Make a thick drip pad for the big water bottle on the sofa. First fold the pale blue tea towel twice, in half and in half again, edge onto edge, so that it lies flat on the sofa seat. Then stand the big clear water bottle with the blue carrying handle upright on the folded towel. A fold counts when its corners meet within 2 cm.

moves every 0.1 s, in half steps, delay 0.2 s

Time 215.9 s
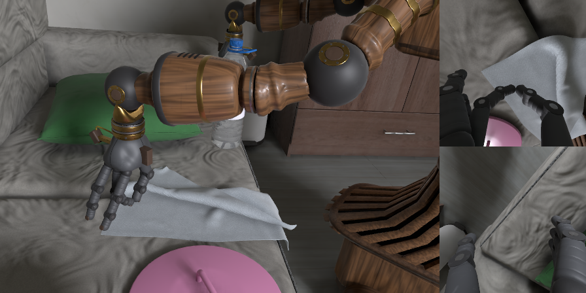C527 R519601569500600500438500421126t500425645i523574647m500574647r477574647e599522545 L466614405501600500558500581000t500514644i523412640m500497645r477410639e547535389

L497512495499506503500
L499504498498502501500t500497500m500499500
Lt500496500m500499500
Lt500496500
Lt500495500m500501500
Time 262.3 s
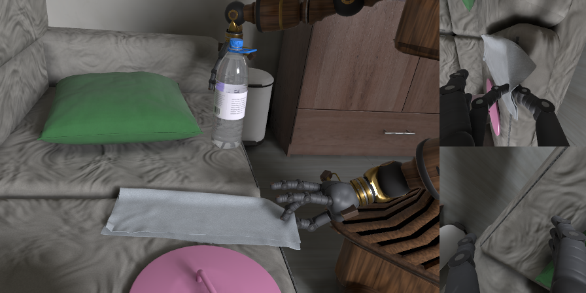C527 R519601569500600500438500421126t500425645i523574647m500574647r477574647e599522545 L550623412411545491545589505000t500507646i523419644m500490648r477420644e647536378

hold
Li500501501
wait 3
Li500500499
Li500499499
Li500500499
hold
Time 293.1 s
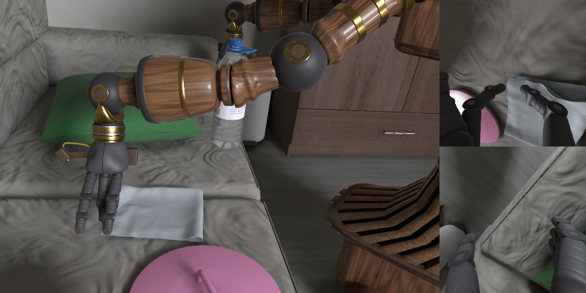C527 R519601569500600500438500421126t500425645i523574647m500574647r477574647e598521545 L458616397504595469500531595024t500522645i523398629m500480647r477398629e538537408

L502500504
L504502507
L505504515
L505506520
L505506524
L504502527
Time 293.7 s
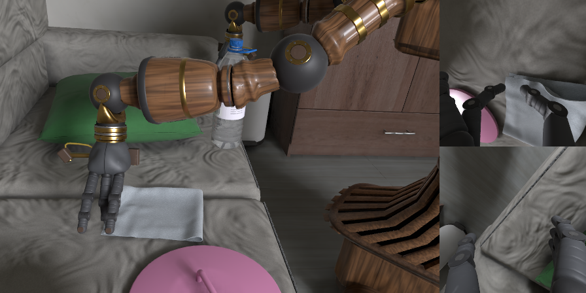C527 R519601569500600500438500421126t500425645i523574647m500574647r477574647e598521545 L458617398504595469500531595024t500522645i523398629m500480647r477398629e538538408

L502500526
L502500526
L502500528
L502498528
L500498527
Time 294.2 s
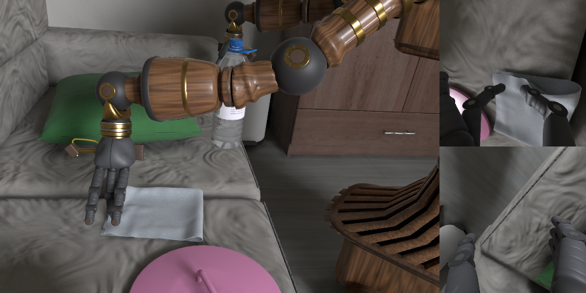C527 R519601569500600500438500421126t500425645i523574647m500574647r477574647e598521545 L459618405504595469500531595024t500522645i523398629m500480647r477398629e539540411

L500498527
L500498527
L500498522
L500498518
L499498512
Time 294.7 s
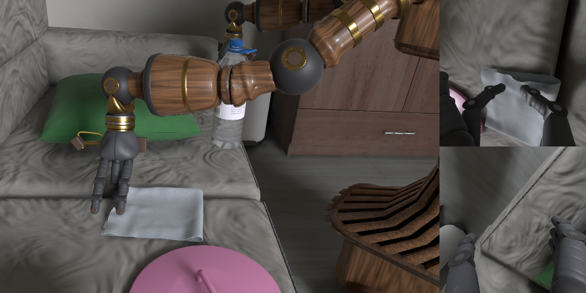C527 R519601569500600500438500421126t500425645i523574647m500574647r477574647e598521545 L459617413504595469500531595024t500522645i523398629m500480647r477398629e539541415

L501498506
hold
L502500499
hold
hold
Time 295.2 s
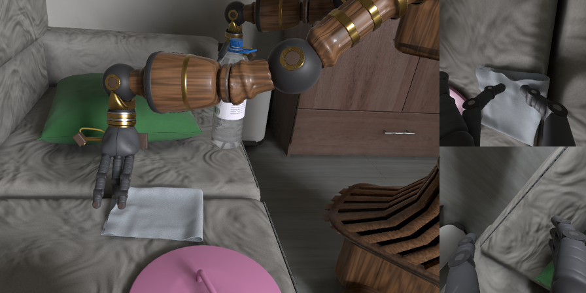C527 R519601569500600500438500421126t500425645i523574647m500574647r477574647e598521545 L459617416504595469500531595024t500522645i523398629m500480647r477398629e539541417

hold
L500504500
L499510503
L499510503
L499506503
L500502504
L500500509
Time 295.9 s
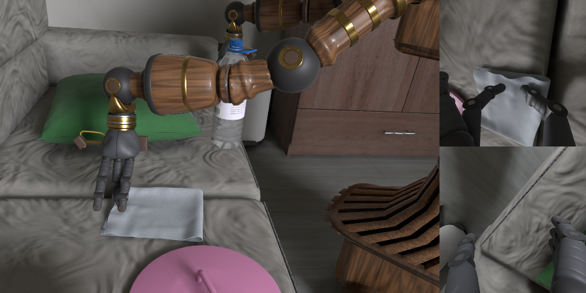C527 R519601569500600500438500421126t500425645i523574647m500574647r477574647e598521545 L459619416504595469500531595024t500522645i523398629m500480647r477398629e538541418

L499502512t500501501
L500502513
L502500513
L502500513
Lt500503501
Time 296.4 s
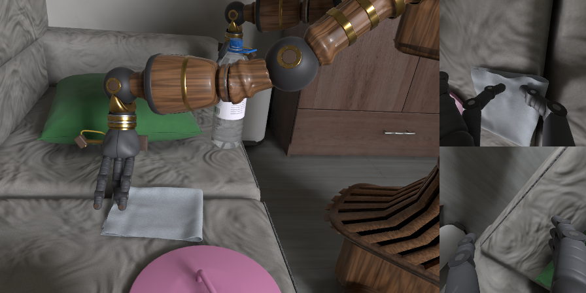C527 R519601569500600500438500421126t500425645i523574647m500574647r477574647e598521545 L459619418504595469500531595022t500520644i523398629m500480647r477398629e538541420

hold
hold
L500496500t500508501m500496500
L499490498t500509501
L498484492503496501500t500509501m500497500
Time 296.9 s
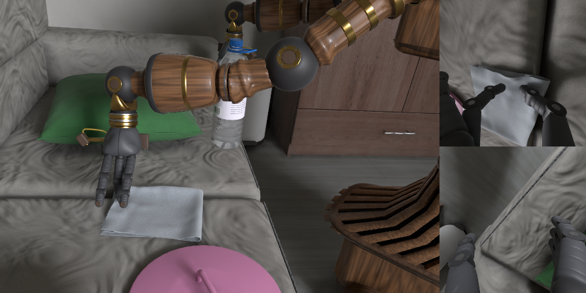C527 R519601569500600500438500421126t500425645i523574647m500574647r477574647e598521545 L459619420504595469500531595023t500520645i523398629m500480647r477398629e538542421

L497482481506492504500t500504500
L495484467510486506500t500499500
L493488454515482508500
L492494448518478509500
L491498444519474511500
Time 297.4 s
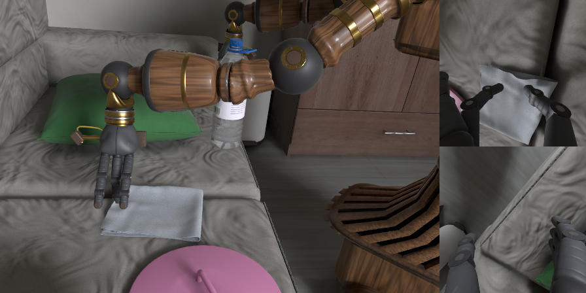C527 R519601569500600500438500421126t500425645i523574647m500574647r477574647e598521545 L458616415502597475491525596034t500528645i523398629m500476647r477398629e539541415

L491502449520474508500
L491504455519478506500
L492504466514482506500
L495502476509488505500
L498500487
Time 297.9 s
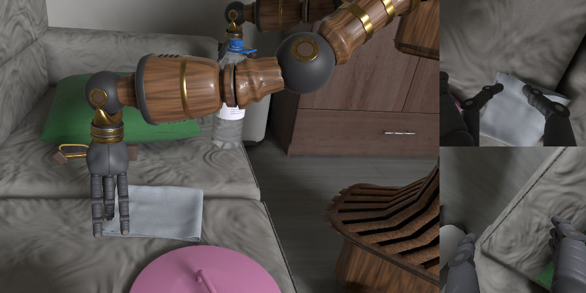C527 R519601569500600500438500421126t500425645i523574647m500574647r477574647e598521545 L456616402498600492469507595032t500526645i523398629m500476647r477398629e539536402

hold
hold
L495502498488514495500
L488504495478530491500
L486506498472536489500
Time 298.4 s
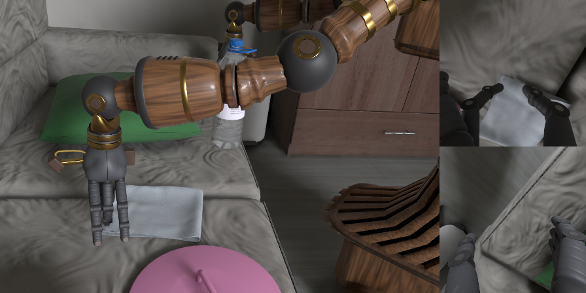C527 R519601569500600500438500421126t500425645i523574647m500574647r477574647e598521545 L455616399498600493466506594032t500526645i523398629m500476647r477398629e539535400

L488508499473534486500
L492510502484520490500
L496510502
L500508500
L501504497498500501500
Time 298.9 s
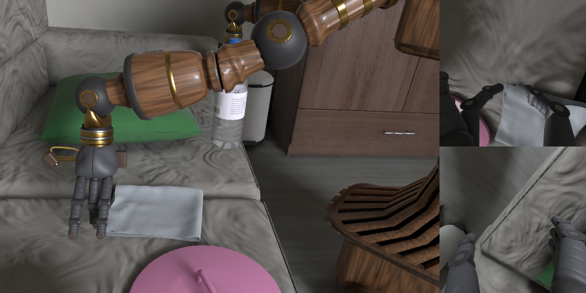C527 R519601569500600500438500422126t500425645i523574647m500574647r477574647e598521545 L452619399504597475492525596032t500526645i523398629m500476647r477398629e530530416

L503502496
R501500502 L502502495
R501500502 L504502494
L503502492t500499500
L504502494t500499499
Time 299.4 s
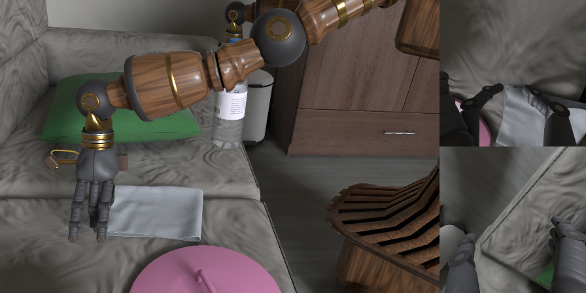C527 R519601569500600500438500422126t500425645i523574647m500574647r477574647e599522544 L452619397503597474492526596032t500526645i523398629m500476647r477398629e529530417

hold
R500500500
R499498498 L502500495
hold
L503500496
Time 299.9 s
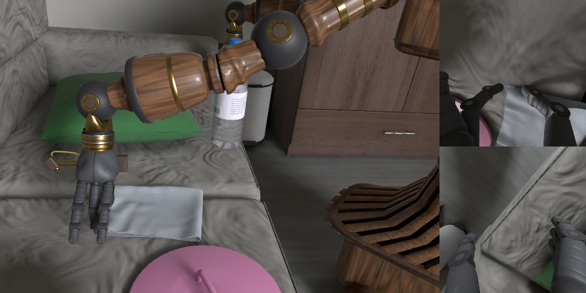C527 R519601569500600500438500422126t500425645i523574647m500574647r477574647e599522545 L453620396503597474492526596031t500525644i523398629m500476647r477398629e530530416

R500500500 L504498494t500501501
L503498492
L501500493
L501500493
L501500493
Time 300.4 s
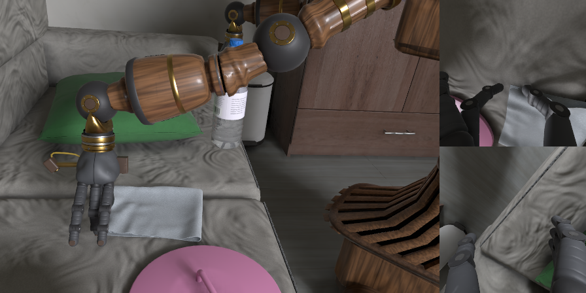C527 R519601569500600500438500421126t500425645i523574647m500574647r477574647e598522545 L453620395503597474492526596032t500526645i523398629m500476647r477398629e531531415

hold
hold
R500498500
R497500499 L502502499500500500500
hold
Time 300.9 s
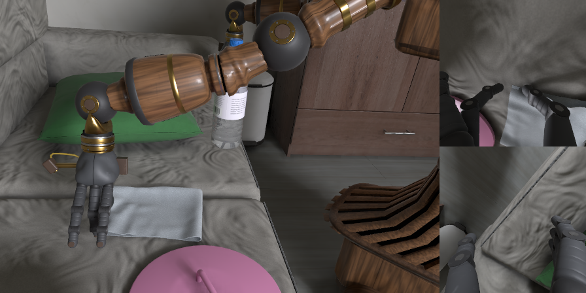C527 R519601569500600500438500422126t500425645i523574647m500574647r477574647e599522545 L453620394503597474492526596032t500526645i523398629m500476647r477398629e531531414

hold
L502500495
L501500493
L500496496
L500490500
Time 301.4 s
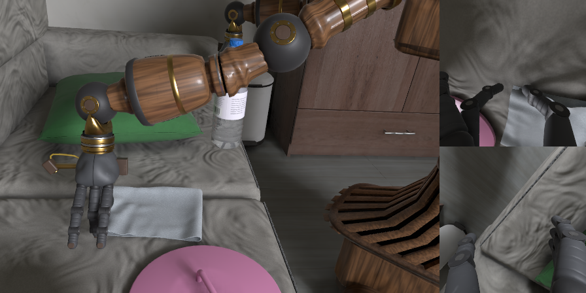C527 R519601569500600500438500421126t500425645i523574647m500574647r477574647e598521545 L453620393503597474492526596032t500526645i523398629m500476647r477398629e531531414

L504480503
L507474505
L512476507
L515482513
L512490510
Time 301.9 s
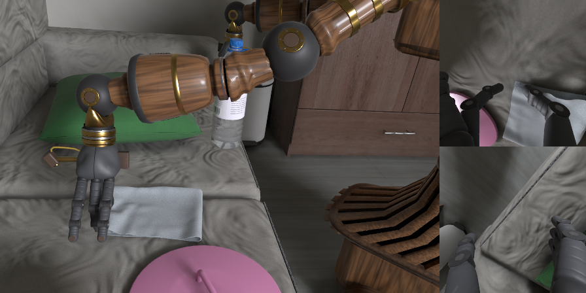C527 R519601569500600500438500421126t500425645i523574647m500574647r477574647e598522545 L454615394503597474492526596032t500526645i523398629m500476647r477398629e534533409

hold
hold
hold
hold
hold
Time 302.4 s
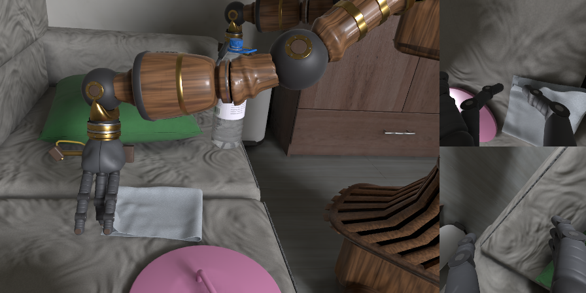C527 R519601569500600500438500421126t500425645i523574647m500574647r477574647e598522545 L456614395503597474492526596032t500526645i523398629m500476647r477398629e537535405

R500500500 L498498501
R501500502 L496498506
R501498502
R501498502
L500500500
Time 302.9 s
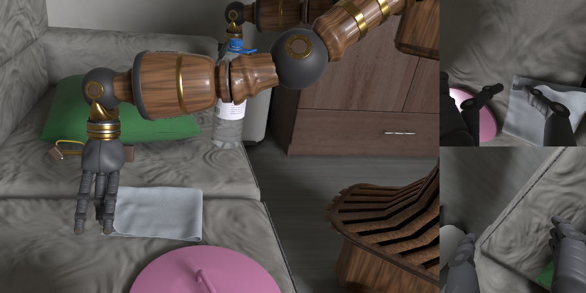C527 R519601569500600500438500422126t500425645i523574647m500574647r477574647e599522544 L456613396503597474492526596032t500526645i523398629m500476647r477398629e537535405

L500500500
L502494499t500507500m500493500
L503484496498502501500t500515500m500484500
L506470499496506500500t500523500m500477500
L513452505493514499500t500527500m500474500
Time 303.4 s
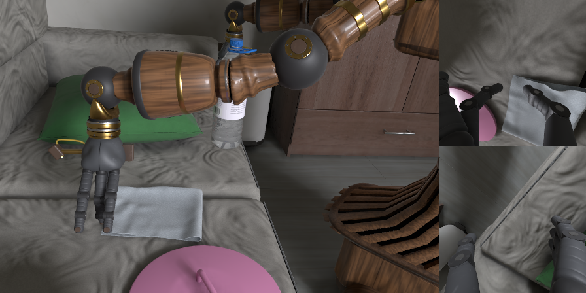C527 R519601569500600500438500422126t500425645i523574647m500574647r477574647e599522545 L456613396503596474493526596038t500529645i523398629m500473647r477398629e537535405

L526442512486528498500t500529499m500473499
L538444524479542497500t500529499m500473499
L550454534473554495500t500519500m500481499
L560466542469562495500
L568476547465570497500t500506499m500497500
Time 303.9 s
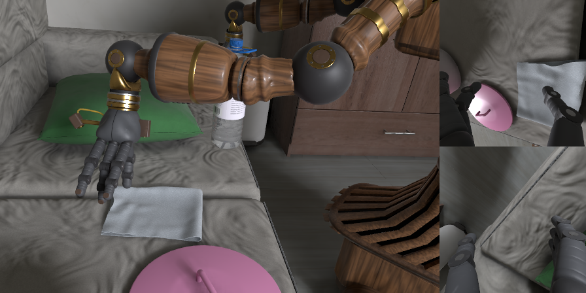C527 R519601569500600500438500421126t500425645i523574647m500574647r477574647e599522545 L463599399495592461518539590117t500567646i523398629m500432647r477398629e545537395

L576482552464576500500
L581486556465580501500
L583486560466582503500
L584486562467584505500
R500498500 L583482560466584508500
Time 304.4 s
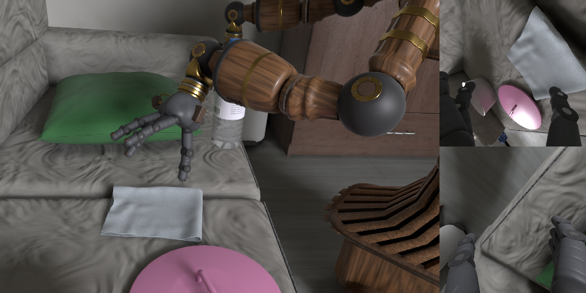C527 R519601569500600500438500422126t500425645i523574647m500574647r477574647e598522545 L482593413461576448566562542126t500576645i523398629m500426647r477398629e563545384

L579480562466584508500
R497500499 L575478562464582509500
L572478561463582511500
L573482562461580512500
L572488565459580511500
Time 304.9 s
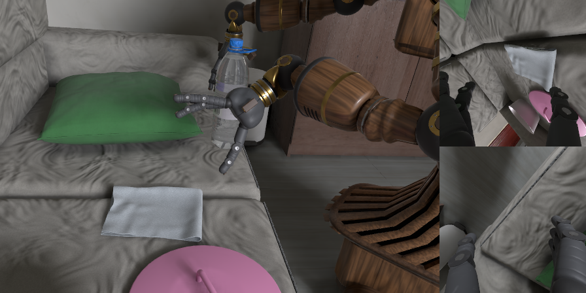C527 R519601569500600500438500421126t500425645i523574647m500574647r477574647e598521545 L503587431423558473564568464126t500576645i523398629m500426647r477398629e594550377

L572496570457580512500
L574502573458580514500
L574508575459578516500
L572508574461572517500
L559506571469562518500
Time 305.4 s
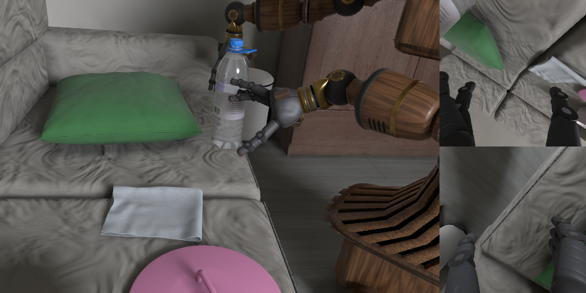C527 R519601569500600500438500421126t500425645i523574647m500574647r477574647e598521545 L522585450413547516508546411126t500576645i523398629m500426647r477398629e625546375

L547502568476554519500
L533494564478544519500
L521484561483536520500
L508474563485530519500
L499464565487526520500
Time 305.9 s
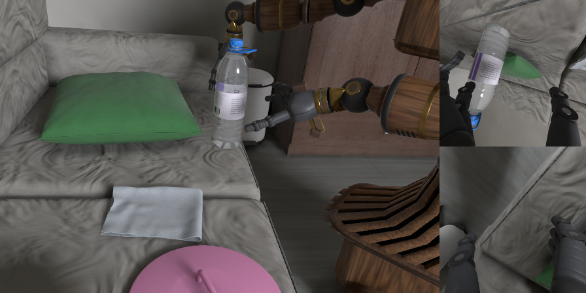C527 R519601569500600500438500421126t500425645i523574647m500574647r477574647e599522545 L536584469421541545458517411126t500576645i523398629m500426647r477398629e642545383

L493460563491524518500
L492466548493518512500
R500498500 L495476531495510507500
L498488514
R500500500
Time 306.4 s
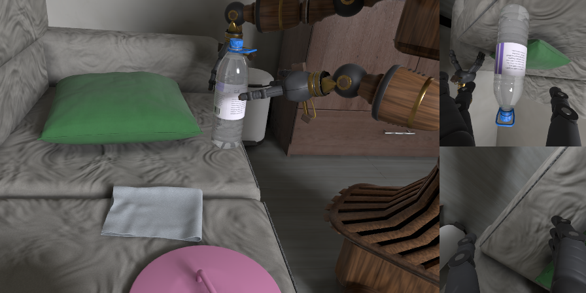C527 R519601569500600500438500421126t500425645i523574647m500574647r477574647e599522544 L535575484425535557439501420126t500576645i523398629m500426647r477398629e645551396

R500500500 L499500503
hold
R501498502
hold
hold
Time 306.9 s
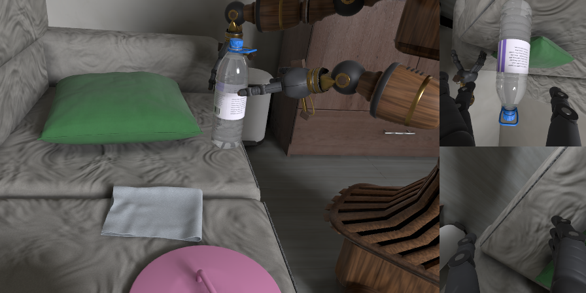C527 R519601569500600500438500422126t500425645i523574647m500574647r477574647e598522545 L535574486426535558438500421126t500576645i523398629m500426647r477398629e645552399

L502500495
L504502494
hold
L499500498
hold
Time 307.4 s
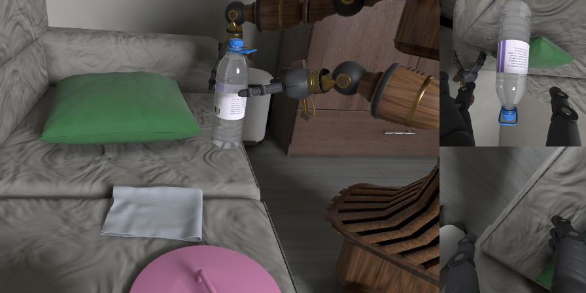C527 R519601569500600500438500422126t500425645i523574647m500574647r477574647e599522545 L535575485426535558438500421126t500576645i523398629m500426647r477398629e645552398

hold
hold
Li500504504r500504504
Li500514510r500514510
Li500523515r500523515
Li500524513r500524513
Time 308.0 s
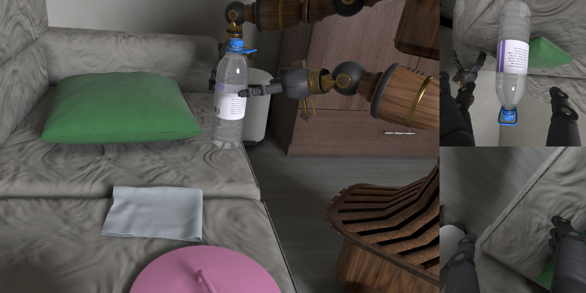C527 R519601569500600500438500421126t500425645i523574647m500574647r477574647e599522545 L535575485426535558439500421126t500576645i523399631m500426647r477399631e645552398

Li500516508r500516508
Li500508504
hold
hold
L495502504t500495500i500506500m500505500r500506500
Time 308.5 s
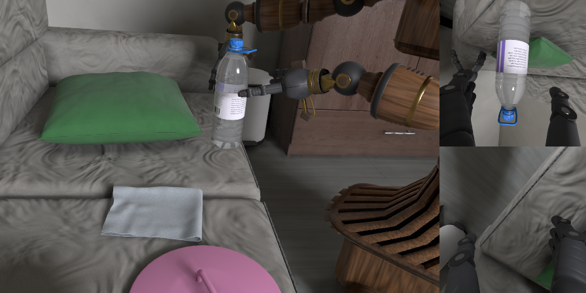C527 R519601569500600500438500421126t500425645i523574647m500574647r477574647e599522545 L535575485426535558439500421126t500576645i523425646m500426647r477425646e645552398

L488506512t500489501i500509501m500509501r500509501
L477510522t500492503i500503501m500503501r500504501
L468514529t500499500i500502500m500501500r500502500
L462516532t500499499i500503499m500503499r500504499
L460518533i500503499m500503499r500503499
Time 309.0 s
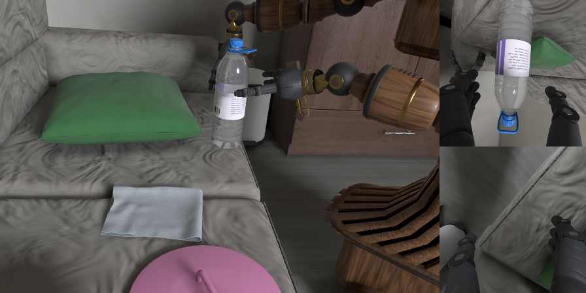C527 R519601569500600500438500421126t500425645i523574647m500574647r477574647e599522545 L531577489426534558438500421119t500568646i523432647m500432648r477432647e643555401

L461518530t500498499i500503500m500503500r500503500
L465516528t500497499i500502500m500502500r500501500
L469514524t500492502i500505501m500505501r500506501
L476510519t500498500i500501500m500501500r500501500
L484506512t500494501i500503500m500503500r500504500
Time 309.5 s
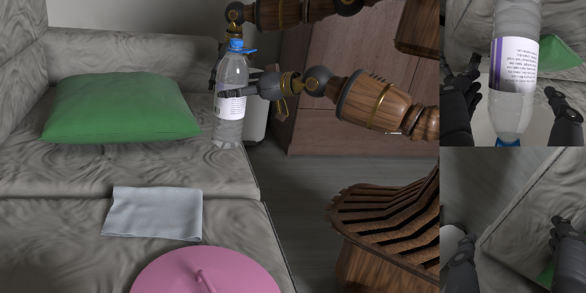C527 R519601569500600500438500421126t500425645i523574647m500574647r477574647e599522545 L521581497426534558439500421111t500565645i523437647m500436647r477437647e632562410

L490504507t500487502i500507501m500506501r500506501
Lt500502499i500499500m500499500r500498500
Lm500497499
hold
Li500498499
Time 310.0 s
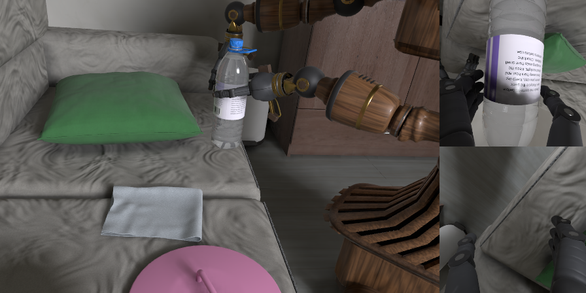C527 R519601569500600500438500421126t500425645i523574647m500574647r477574647e599522545 L517583500426535558438500421101t500559647i523441648m500440648r477441647e628565413

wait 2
Lt500494500i500505500m500505500r500504500
hold
L501500502i500505500m500505500r500504500
Li500505500m500505500r500504500
L500498500i500505500m500505500r500504500
